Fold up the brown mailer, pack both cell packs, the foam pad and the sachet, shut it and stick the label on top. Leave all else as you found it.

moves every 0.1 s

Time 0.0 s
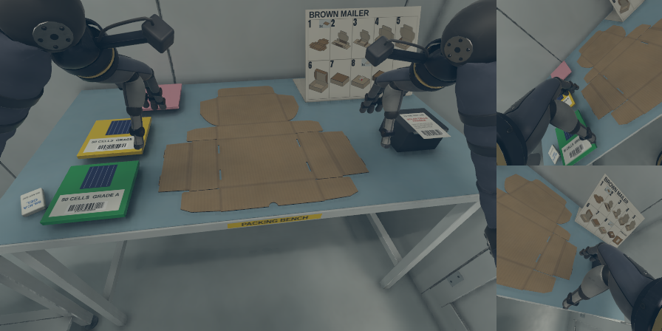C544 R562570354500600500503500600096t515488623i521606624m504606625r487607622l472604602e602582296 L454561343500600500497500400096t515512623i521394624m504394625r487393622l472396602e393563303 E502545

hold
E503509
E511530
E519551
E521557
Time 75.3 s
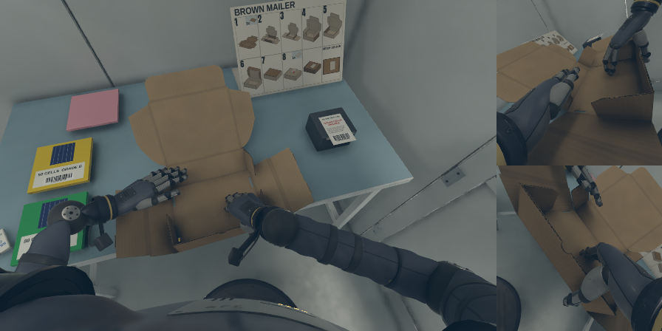C557 R493664308498600503434496575096t516492623i521604625m504606625r487607621l472605602e587619262 L442658317540591510440534428029t556396574i526357597m504347602r483355597l460377585e400613219 E507558

L502509493510500503500
L500505498503500501500
hold
hold
L500501501r500501501l499500501
hold
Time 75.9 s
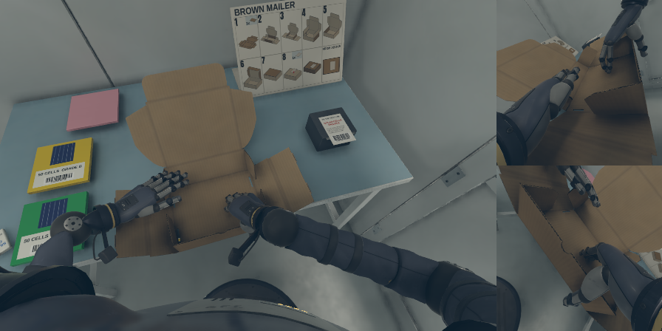C557 R493664308498600503434496575096t516492623i521604625m504606625r487607621l472605602e587619262 L442660315538591518439539431029t556396574i526357597m504347602r483355597l460376584e404613215 E507558

hold
Lr499500500l501502502
Ll501503503
Ll501502502
hold
hold
hold
hold
Lr501500500
hold
hold
Ll501500500
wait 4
Ll500501501
hold
Rm500499501
Lr499500501l500501502
hold
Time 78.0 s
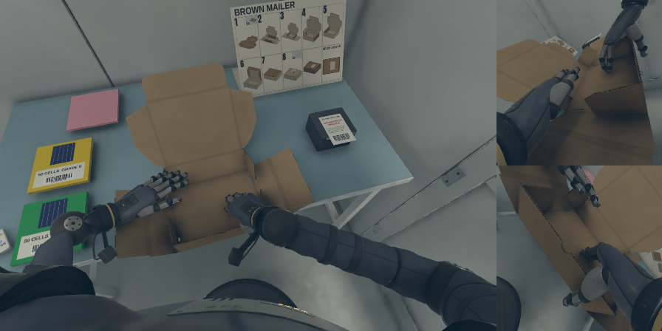C557 R493664308498600503434496575096t516492623i521604625m504606625r487607621l472605602e587619262 L442660315538591518439539431029t556396574i526357597m504347602r482354597l460377585e403613215 E507558

Rt501500500 Ll500501501
Lr500501501l499500500
Ll499500500
Rm501498502 Lr500501502l500500501
Rt499500500 Ll501500500
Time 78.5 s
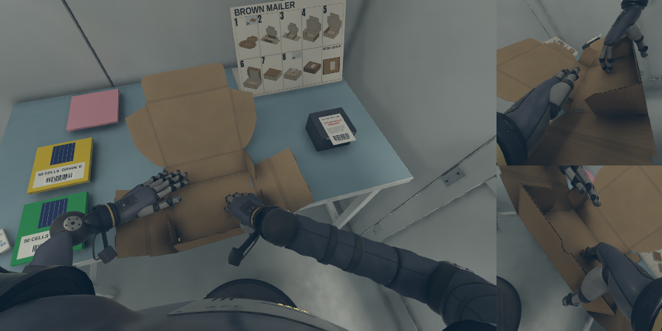C557 R493664308498600503434496575096t517492623i521604625m504607625r487607621l472605602e587619263 L442660315538591519439539431029t556396574i526357597m504347602r482355598l459377585e403613215 E507558

hold
hold
Ll501503503
Lr500500499l500501500
Ll500500499
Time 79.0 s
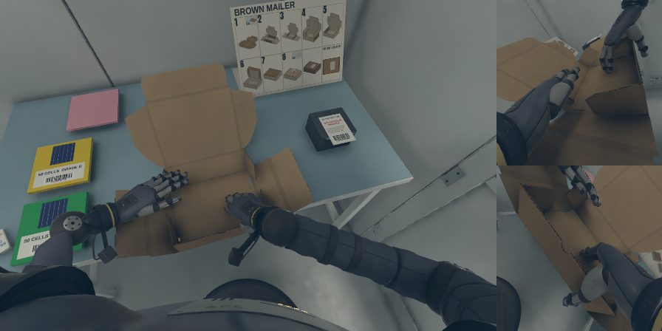C557 R493664308498600503434496575096t516492623i521604625m504606625r487607621l472605602e587619263 L442659315538591519439540431029t556396574i526357597m504347602r482356598l460378587e403613215 E507558

Ll500499498
Ll500499497
L500503501l500500497
hold
Rt499500500m501499501 Ll500501499
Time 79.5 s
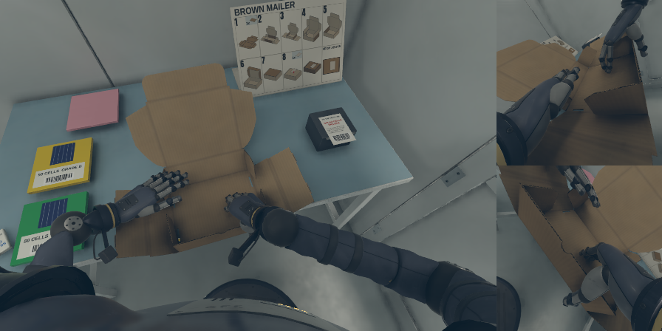C557 R493664308498600503434496575096t516492623i521604625m504606625r487607621l472605602e587619262 L442660315538591518439539431029t556396574i526357597m504347602r482355597l460378584e404613215 E507558

Lr500501501l500501501
Ll500500501
Lr501501502l500501502
Rm500499501 Lr501501502
Ll500501502
Lr500500501l500500501
hold
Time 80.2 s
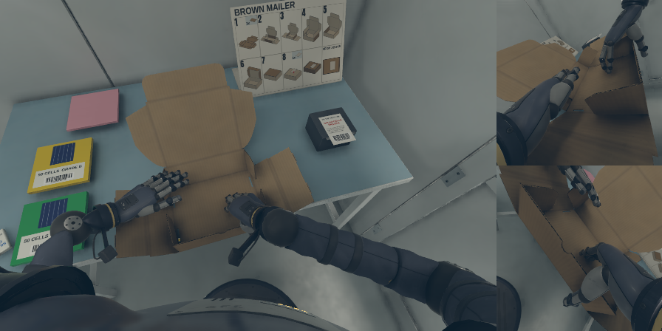C557 R493664308498600503434496575096t515491623i521604625m504607625r487607621l472605602e587619262 L442660315538591518439539431029t556396574i526357597m504347602r483355598l460378586e403613215 E507558

Lr500500499l500499500
Rt500501500
Lr500499499l500499499
Rm501498502 Lr500499500l500502502
Lr500501501l501503503
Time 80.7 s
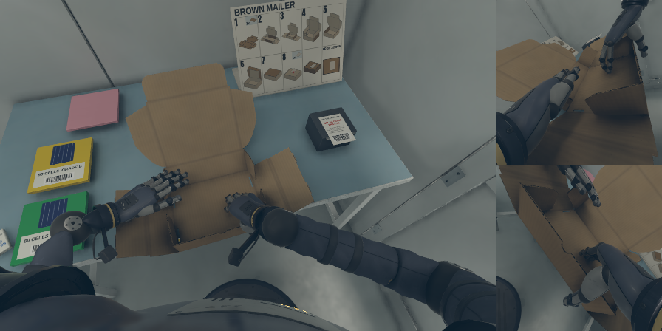C557 R493664308498600503434496575096t515492623i521604625m504607625r487607621l472605602e587619262 L442660315538591518439539431029t556396574i526357597m504347602r482353596l460376584e403613215 E507558

Lr500501500l501503504
Lr500501500l501503503
Ll500500499
hold
Ll499499498
